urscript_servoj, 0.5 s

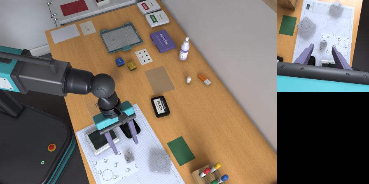R joints -15 81 95 -21 -68 -120, 723 82 81, 32 -27 -91, -64 -77 0, 70. Torso joints 639. Camera 872 -128 867, -21 47 -86, 93 37 -2
servoj([-0.2554, 1.4181, 0.095, -0.3732, -1.1865, -2.0892])
rq_move(116)
set_torso([0.639])

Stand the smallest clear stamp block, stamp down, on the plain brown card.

servoj([-0.2443, 1.3902, 0.100, -0.3776, -1.1590, -2.0874])
rq_move(136)
